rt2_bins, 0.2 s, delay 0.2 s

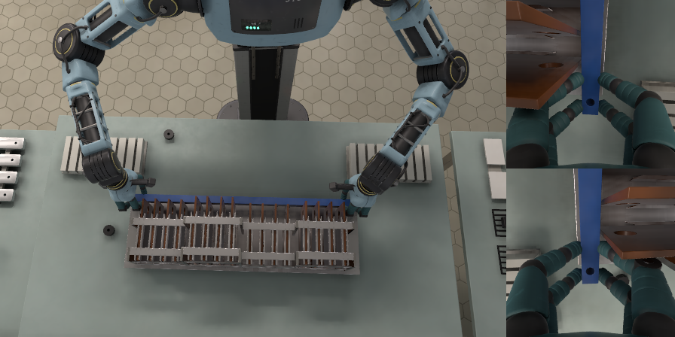R 430 -385 98, 9 10 -99, 99 -7 9, 13, tips 19 -15 130, 19 14 131, -19 14 131, -19 -16 131. L 473 200 98, 8 -11 -99, -99 7 -9, 13, tips 19 15 130, 19 -15 130, -19 -15 130, -19 15 130. Base. Camera 732 -72 1243, -31 1 -95, 5 100 -1

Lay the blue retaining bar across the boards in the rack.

0 129 128 118 128 128 128 255 128 128 128 128 128 128 128 128 128 128 128 128 127 127 118 128 128 128 255 128 128 128 128 128 128 128 128 128 128 128 128 128 128 128
